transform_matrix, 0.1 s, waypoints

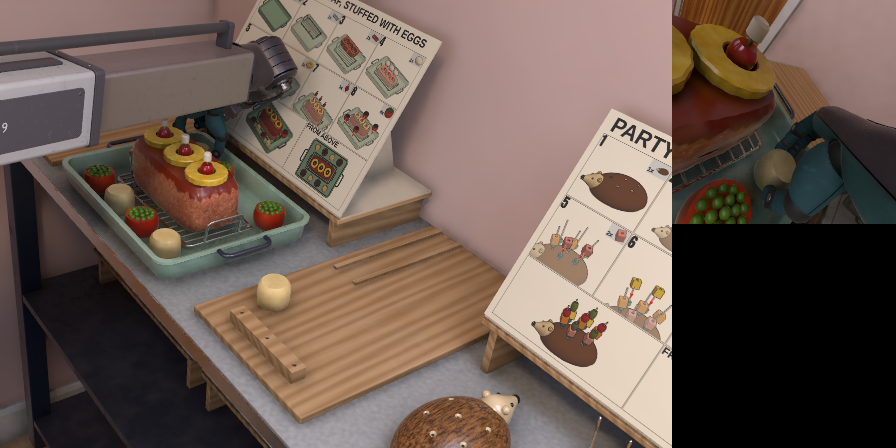R 667 420 35, 1 9 -100, -55 83 7, 39, tips 15 19 122, 24 73 123, 7 73 123, -8 28 64, -17 31 56. Base. Camera 82 -802 731, 51 69 -52, 84 -53 12
matrix: -0.833 -0.554 0.009 0.667 -0.551 0.830 0.090 0.420 -0.057 0.070 -0.996 0.035; gripper: 0.039; thumb: 0.015 0.019 0.122; index: 0.024 0.073 0.123; middle: 0.007 0.073 0.123; ring: -0.008 0.028 0.064; little: -0.017 0.031 0.056
base: 0.000 0.000 0.000

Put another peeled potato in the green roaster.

matrix: -0.833 -0.554 0.009 0.667 -0.551 0.830 0.089 0.420 -0.057 0.070 -0.996 0.035; gripper: 0.034; thumb: 0.015 0.021 0.122; middle: 0.007 0.072 0.123; ring: -0.008 0.028 0.063; little: -0.016 0.031 0.057
